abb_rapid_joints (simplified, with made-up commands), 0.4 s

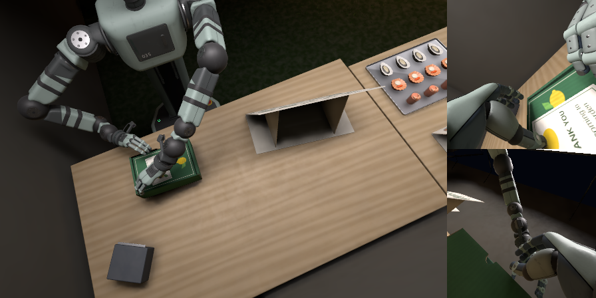R joints 62 67 50 120 -68 -12 -127, 430 -163 881, 72 58 -38, 27 27 92, 13, tips 13 34 104, 18 60 105, 4 60 105, -11 61 102. L joints 105 -6 48 65 -3 -16 -63, 558 -186 884, 8 -28 -96, -28 91 -29, 71, tips 13 3 104, 18 -80 106, 4 -81 105, -11 -81 102. Torso joints 670. Base. Camera 863 42 1732, -36 7 -93, 35 93 -6
T_ROB_R: MoveAbsJ [62.3,66.8,50.3,119.6,-68.3,-12.4,-127.5], v10, fine, tool0;
T_ROB_R: g_MoveTo 13.2;
T_ROB_R: Set_thumb [13.3,34.1,103.9];
T_ROB_R: Set_index [17.7,59.6,105.4];
T_ROB_R: Set_middle [3.8,60.2,105.2];
T_ROB_R: Set_ring [-10.7,60.5,102.2];
T_ROB_L: MoveAbsJ [104.7,-6.1,47.5,64.9,-2.8,-15.6,-62.9], v10, fine, tool0;
T_ROB_L: g_MoveTo 70.6;
T_ROB_L: Set_thumb [12.7,2.6,104.5];
T_ROB_L: Set_index [17.8,-80.4,105.6];
T_ROB_L: Set_middle [3.7,-80.7,105.3];
T_ROB_L: Set_ring [-10.9,-80.7,102.5];
Set_torso [669.6];
Set_base [0.0,0.0,0.0];

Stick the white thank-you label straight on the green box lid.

T_ROB_R: MoveAbsJ [63.0,67.0,50.3,119.9,-67.4,-11.4,-127.5], v10, fine, tool0;
T_ROB_R: g_MoveTo 12.9;
T_ROB_R: Set_thumb [13.9,34.0,103.7];
T_ROB_R: Set_index [17.8,59.8,105.5];
T_ROB_R: Set_middle [3.8,60.2,105.1];
T_ROB_R: Set_ring [-10.7,60.6,102.1];
T_ROB_L: MoveAbsJ [104.5,-6.0,47.5,64.9,-3.0,-15.5,-63.0], v10, fine, tool0;
T_ROB_L: g_MoveTo 68.7;
T_ROB_L: Set_thumb [12.7,0.6,104.3];
T_ROB_L: Set_index [17.7,-79.7,105.5];
T_ROB_L: Set_middle [3.8,-80.3,105.4];
T_ROB_L: Set_ring [-10.9,-80.2,102.4];
Set_base [-0.1,0.0,0.0];
